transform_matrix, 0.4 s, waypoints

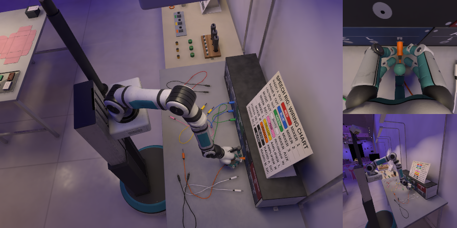R 586 -285 893, 66 -11 -74, -69 -48 -54, 27, tips 0 -25 147, 24 -8 147, 11 15 146, 12 -17 93, -17 -6 146. Base. Camera 264 -729 2225, 2 54 -84, 96 -23 -13
matrix: 0.295 -0.690 0.662 0.586 -0.871 -0.479 -0.111 -0.285 0.393 -0.544 -0.742 0.893; gripper: 0.027; thumb: 0.000 -0.025 0.147; index: 0.024 -0.008 0.147; middle: 0.011 0.015 0.146; ring: 0.012 -0.017 0.093; little: -0.017 -0.006 0.146
base: 0.000 0.000 0.000

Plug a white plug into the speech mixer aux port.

matrix: 0.309 -0.682 0.663 0.534 -0.866 -0.490 -0.100 -0.287 0.393 -0.543 -0.742 0.932; gripper: 0.026; index: 0.024 -0.008 0.148; little: -0.017 -0.006 0.145
